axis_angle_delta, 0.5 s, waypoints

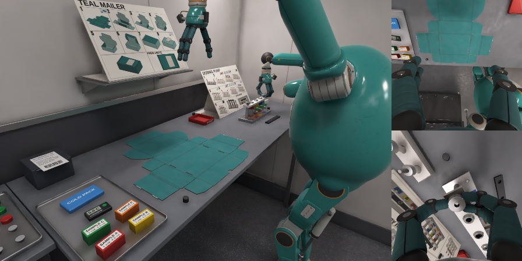R 439 -357 100, -1 -3 -100, -91 42 0, 19, tips 0 -20 129, 12 17 131, -12 16 130. L 396 378 397, 1 0 -100, 0 -100 0, 126, tips 0 75 145, 12 -74 147, -12 -74 147. Base. Camera -129 1036 461, 58 -72 -38, -78 -63 0

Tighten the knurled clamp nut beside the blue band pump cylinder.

right position: 0.0 0.0 0.0; rotation: -0.01 -0.03 -1.00 60.5; gripper: 0.4; thumb: 0.0 1.6 -0.9; index: 0.0 -1.4 -0.8; middle: 0.0 -1.3 -0.7
left position: -0.1 0.0 0.1
base: 0.0 0.0 0.0
